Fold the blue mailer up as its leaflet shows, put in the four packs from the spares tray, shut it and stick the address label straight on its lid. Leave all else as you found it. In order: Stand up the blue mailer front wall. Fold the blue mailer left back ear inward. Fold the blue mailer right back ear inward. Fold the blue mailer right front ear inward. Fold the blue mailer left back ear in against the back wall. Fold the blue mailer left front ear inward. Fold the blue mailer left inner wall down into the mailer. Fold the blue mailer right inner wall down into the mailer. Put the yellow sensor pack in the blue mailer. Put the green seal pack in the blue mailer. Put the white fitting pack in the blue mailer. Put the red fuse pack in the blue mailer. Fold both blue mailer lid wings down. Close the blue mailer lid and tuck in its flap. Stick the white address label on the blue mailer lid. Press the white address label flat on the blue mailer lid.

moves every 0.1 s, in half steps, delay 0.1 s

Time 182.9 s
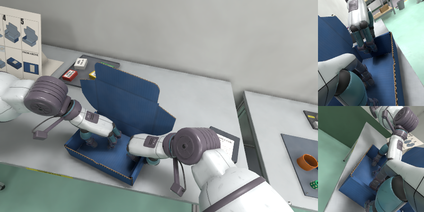C548 R503637311499599514408493538012t522542652i530574655m506574654e571580194 L465644327500600501400500491033t522469653i530414655m506415655e327601320

Rt502520493i500483493m500491496
hold
Rt502521493i499482493m500491496
Rt502522492m501491496
Li499500500
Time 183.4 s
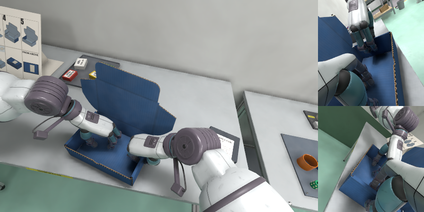C548 R503638311499599514408493538008t522543651i530572654m506572653e571580194 L465644327499600501400500491034t522469654i530414654m506415655e327601320

Rt502523492i500484494 Lt501500500
Rt502523491i500485494m500493497
Rt503525491i500483493m500492497 Lt502500500
Li500500501
Rt503526489i500482492m501491496 Lt502500500
hold
Rt503528489i499481492
